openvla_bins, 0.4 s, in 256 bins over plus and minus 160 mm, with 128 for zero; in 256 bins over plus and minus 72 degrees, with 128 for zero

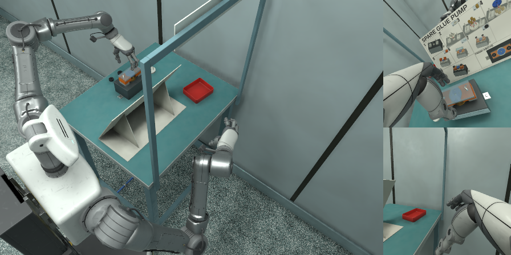R 114 18 1312, -24 -13 96, 64 -77 5, 104, tips 9 -10 133, 25 112 135, 7 113 135, -11 113 131. L -324 -313 1537, -4 59 81, -91 -36 21, 66, tips 12 -10 134, 26 -92 136, 7 -92 136, -11 -44 71. Base. Camera 1220, 5 -60 -80

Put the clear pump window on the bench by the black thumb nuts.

128 128 128 128 128 128 255 128 128 128 128 128 128 128 128 128 128 128 128 137 149 148 127 139 142 163 128 128 128 128 128 128 128 128 128 128 128 128 128 128 128
